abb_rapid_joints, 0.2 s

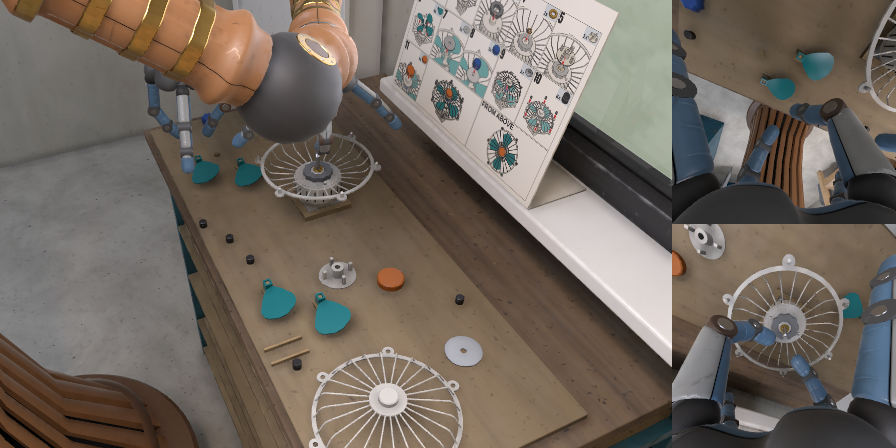R joints 21 54 -92 86 54 -86 -9, 632 36 154, 0 0 -100, 25 97 0, 38, tips 0 -29 167, 141 0 162, 0 28 167, -143 0 160. L joints 52 74 -130 122 -127 67 65, 443 189 139, 0 0 -100, 95 -32 0, 30, tips 0 25 179, 146 0 157, 0 -25 179, -146 0 157. Torso joints 573. Base. Camera 230 -881 819, 33 68 -65, 90 -43 0
T_ROB_R: MoveAbsJ [20.7,54.4,-91.5,86.0,54.3,-86.1,-8.8], vmax, fine, tool0;
T_ROB_R: g_MoveTo 38.0;
T_ROB_R: Set_thumb [0.0,-29.1,167.3];
T_ROB_R: Set_index [141.2,0.3,161.8];
T_ROB_R: Set_middle [-0.1,28.5,166.7];
T_ROB_R: Set_ring [-143.0,0.0,159.6];
T_ROB_L: MoveAbsJ [51.8,74.5,-130.3,122.3,-127.4,67.4,65.5], vmax, fine, tool0;
T_ROB_L: g_MoveTo 30.0;
T_ROB_L: Set_thumb [0.0,25.1,178.9];
T_ROB_L: Set_index [146.4,0.1,157.1];
T_ROB_L: Set_middle [-0.1,-24.5,178.9];
T_ROB_L: Set_ring [-145.6,0.1,157.4];
Set_torso [572.9];
Set_base [0.0,0.0,0.0];

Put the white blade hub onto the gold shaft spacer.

T_ROB_R: g_MoveTo 152.0;
T_ROB_R: Set_thumb [0.0,-95.1,182.3];
T_ROB_R: Set_index [117.2,0.3,175.8];
T_ROB_R: Set_middle [-0.1,100.5,180.7];
T_ROB_R: Set_ring [-113.0,0.0,177.6];
T_ROB_L: g_MoveTo 30.1;
T_ROB_L: Set_thumb [0.0,24.7,178.5];
T_ROB_L: Set_index [146.9,0.1,157.3];
T_ROB_L: Set_middle [-0.1,-25.0,179.4];
T_ROB_L: Set_ring [-145.5,0.2,157.5];
Set_base [0.0,-0.1,0.0];
